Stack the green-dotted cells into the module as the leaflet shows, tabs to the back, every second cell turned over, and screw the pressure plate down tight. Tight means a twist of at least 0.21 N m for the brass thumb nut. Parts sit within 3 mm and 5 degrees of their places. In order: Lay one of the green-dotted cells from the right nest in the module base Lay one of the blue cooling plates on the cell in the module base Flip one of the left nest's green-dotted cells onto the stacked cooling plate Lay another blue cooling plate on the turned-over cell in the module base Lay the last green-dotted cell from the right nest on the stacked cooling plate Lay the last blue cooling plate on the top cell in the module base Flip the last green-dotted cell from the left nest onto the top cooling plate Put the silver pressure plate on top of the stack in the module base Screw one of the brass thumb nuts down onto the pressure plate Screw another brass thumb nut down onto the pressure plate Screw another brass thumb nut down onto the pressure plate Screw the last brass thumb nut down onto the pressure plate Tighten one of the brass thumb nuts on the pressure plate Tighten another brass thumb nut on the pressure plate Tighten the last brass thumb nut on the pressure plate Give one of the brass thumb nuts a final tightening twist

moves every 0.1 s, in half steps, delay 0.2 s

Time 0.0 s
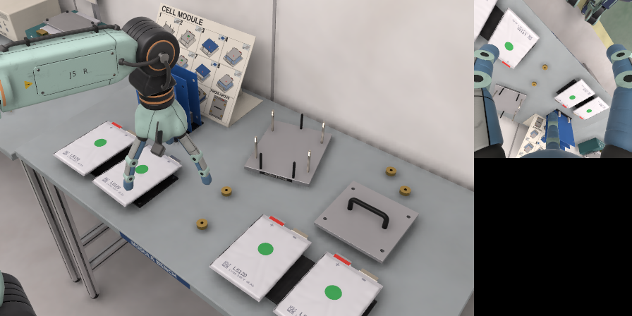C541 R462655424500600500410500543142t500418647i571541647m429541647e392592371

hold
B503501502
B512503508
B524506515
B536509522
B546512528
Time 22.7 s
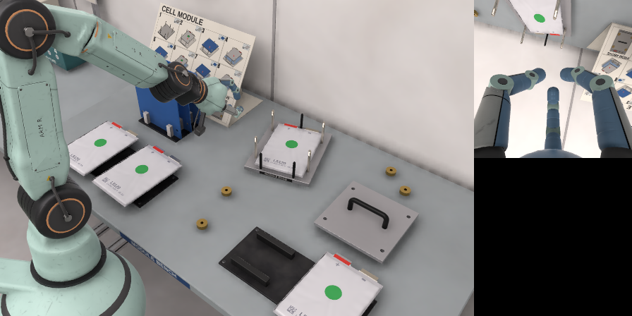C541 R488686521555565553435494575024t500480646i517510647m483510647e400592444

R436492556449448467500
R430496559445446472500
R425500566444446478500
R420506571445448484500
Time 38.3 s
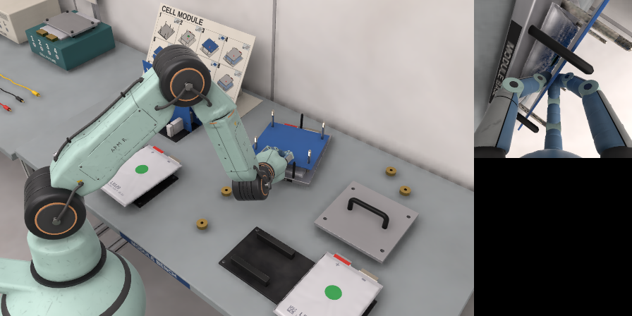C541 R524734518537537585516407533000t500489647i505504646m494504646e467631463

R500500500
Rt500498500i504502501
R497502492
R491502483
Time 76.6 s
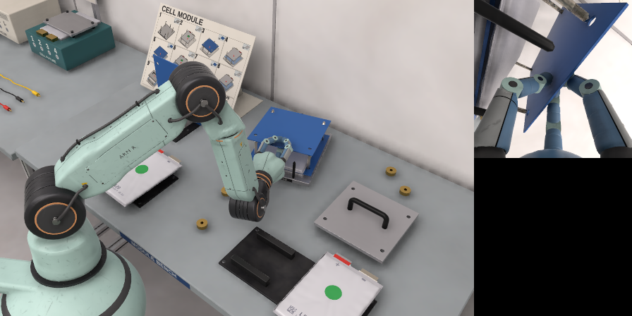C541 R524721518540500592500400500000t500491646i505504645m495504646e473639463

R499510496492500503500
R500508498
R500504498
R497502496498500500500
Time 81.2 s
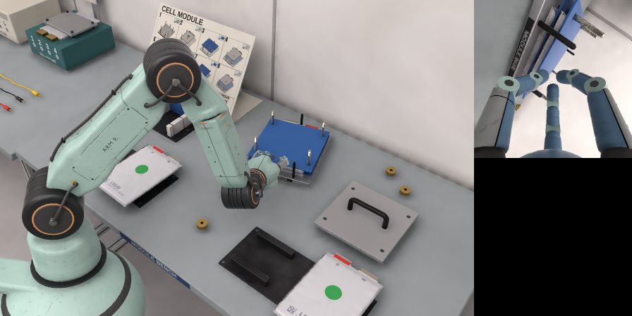C541 R518725503537537585516407534012t500485647i512507647m488507646e461620453

R494470485
R497486494500498500500
hold
hold
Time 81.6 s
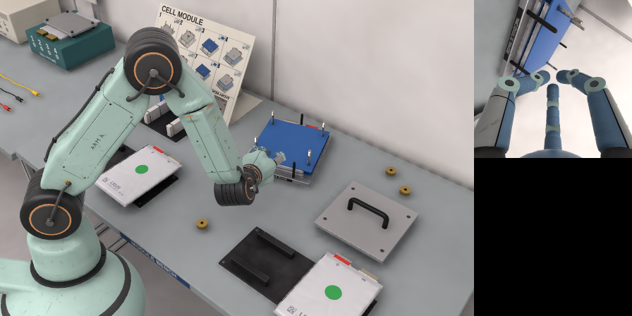C541 R515717498537538585515407534011t500487646i512507647m488507646e456614451

hold
R501496467498506500500t500489500i510505500m491506500
R502492431498510502500
R502490403499512504500m492505500
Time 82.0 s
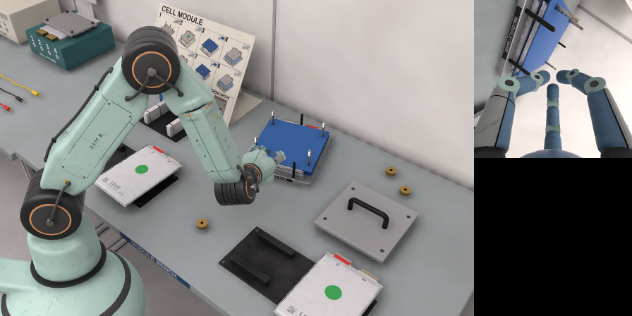C541 R515716497537538585515407534011t500486646i512507647m488507646e455613449

R503492388499514504500
R506494378499516504500i501501500
R505498372499514506500
R505502370499512506500
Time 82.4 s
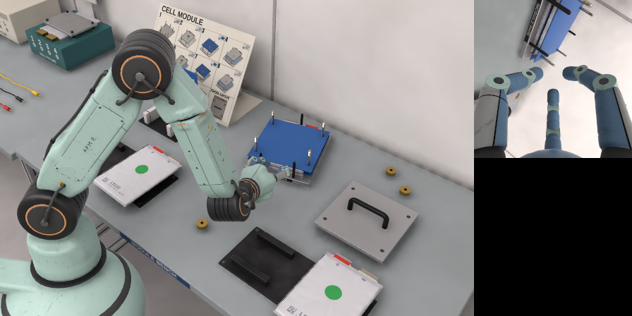C541 R516714475544540580521408534032t500476646i521512647m480512646e454610437

R505504372499510504500
R505504374498508502500
R505504374496508503500
R505504374496506503500
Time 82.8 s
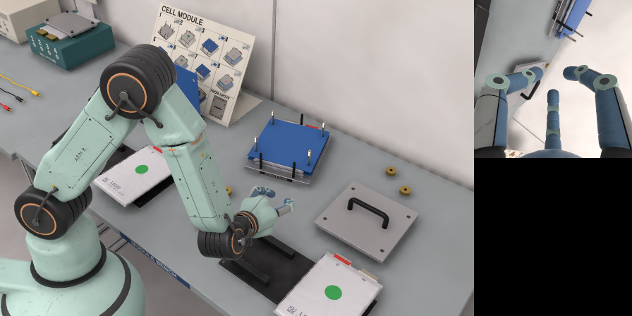C541 R517715450549542576527409532033t500476646i521512647m479512646e455610424

R507506372494504501500
R507508374494504499500
R506510376494504499500
R506518376492504499500
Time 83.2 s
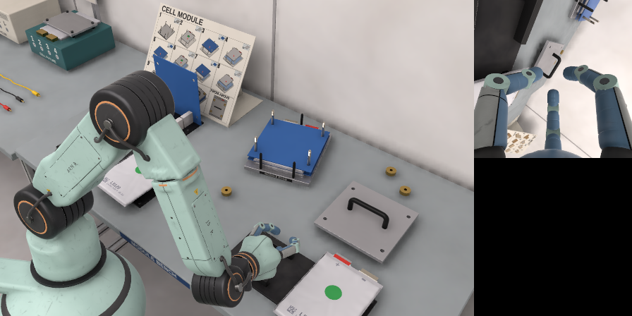C541 R518716422552544573530410533033t500476646i521512647m479512646e454613408

R506528380494506499500
R505536388496508499500
R504540402496508501500
R502532431498508500500
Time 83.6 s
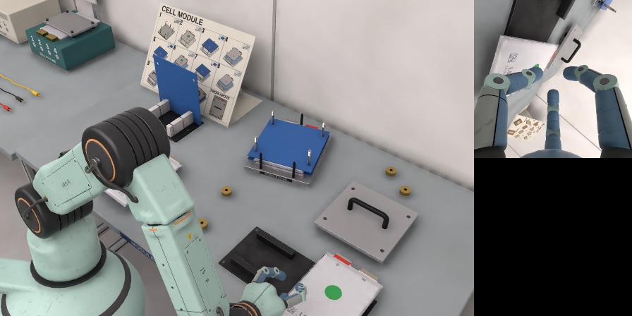C541 R519721391555547569530412536033t500476646i521512647m479512646e453622387

R502520457
R501510482498504500500
hold
hold
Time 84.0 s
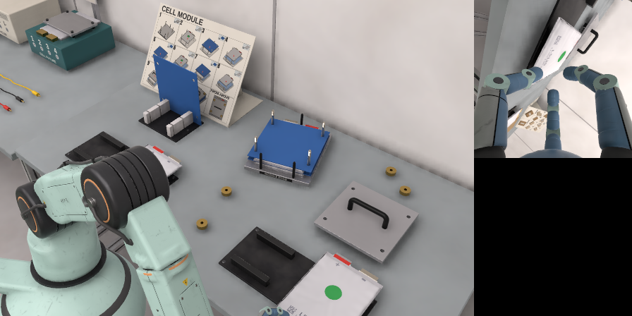C541 R519727378558548566532412536033t500476646i521512647m479512646e453628380

hold
hold
R505514503
R509530509
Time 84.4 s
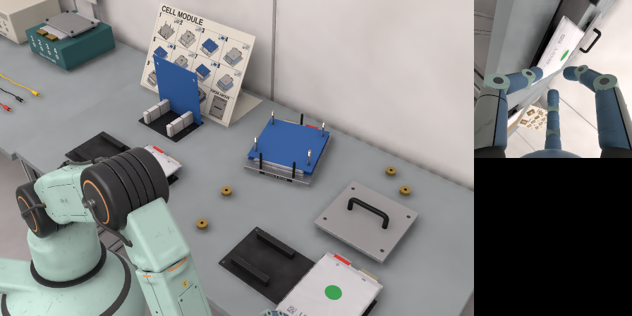C541 R519727378558548565532412536033t500476646i521512647m479512646e453627380

R514538512
R517538516
R519532521500498500500
R522522525
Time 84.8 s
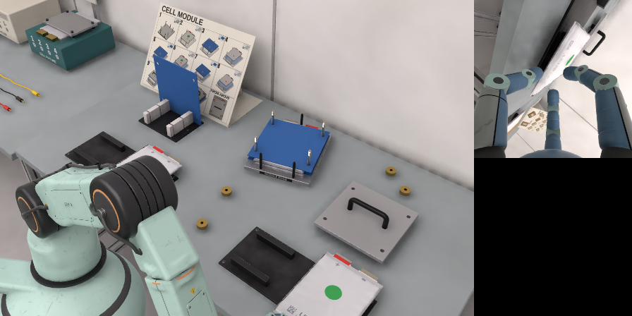C541 R522734380558548565532412536033t500476646i521512647m479512646e458632380

R525510529
R527504530
R527500530
R525500529
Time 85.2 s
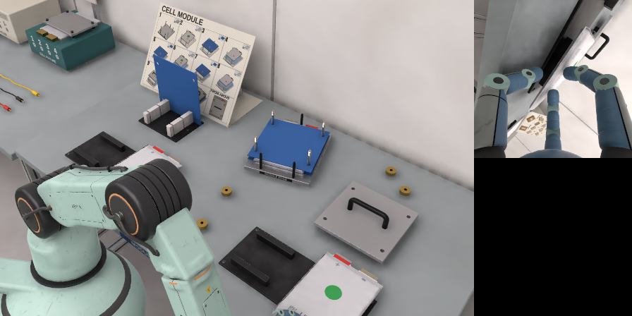C541 R527737385558548566532412536033t500476646i521512647m479512646e461635382

R517500522
R510500513
hold
R502500502
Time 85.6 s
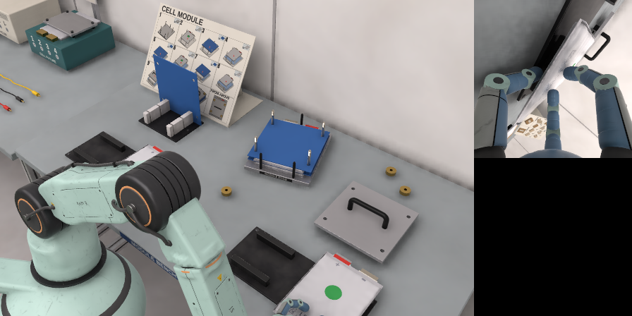C541 R531737391558548566532412536033t500476646i521512647m479512646e464635386

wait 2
Rt500504500i495497500m504498500
hold
Rt500504500m504497500
Rt500504500i495496499m504497500
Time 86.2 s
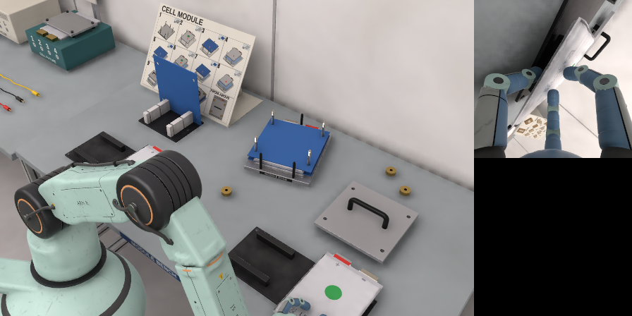C541 R532737391558548566532412536030t500478646i520512647m480512647e465635387

Rt500504500i495495499m504497500
Rt500499500i495495499m505496500
Ri495495499m505495499
Ri494494499m506495499
